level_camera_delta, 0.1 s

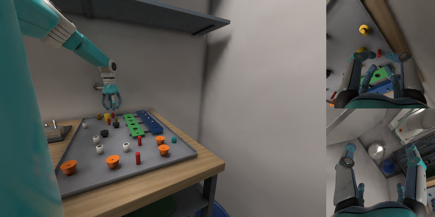R 401 69 7, 0 100 0, -64 0 77, 126, tips 0 -73 123, 72 0 123, 0 72 123, -72 0 123. L -280 170 661, 1 100 0, -57 0 82, 32, tips 0 23 123, 23 0 123, 0 -23 123, -23 0 123. Base. Head 50 15. Camera 1118, 0 26 97, 100 0 0

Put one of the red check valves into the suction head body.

R500500500t500500500i500500500m500500500 L501513496500500500496t500499500i499500500m500501500r501500500 B500500500
